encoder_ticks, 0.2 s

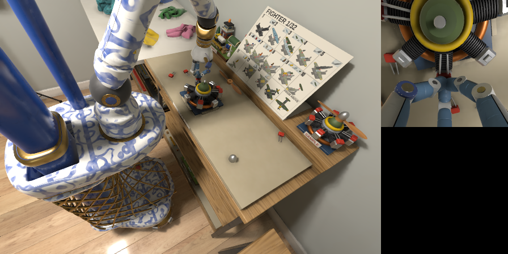R joints 14 21 36 117 -17 47 -103, 439 116 937, 1 0 -100, -71 71 -1, 0, tips 0 -4 144, 3 6 145, -10 6 148. Torso joints 519. Base. Camera 37 -445 1451, 36 49 -80, 88 -47 10
2210,2291,2463,3374,1851,2578,878,0,0,-4,144,3,6,145,-10,6,148,519,0,0,2048

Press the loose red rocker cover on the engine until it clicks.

2208,2307,2451,3384,1837,2564,883,0,0,4,141,-8,-4,138,9,-5,137,517,0,0,2048
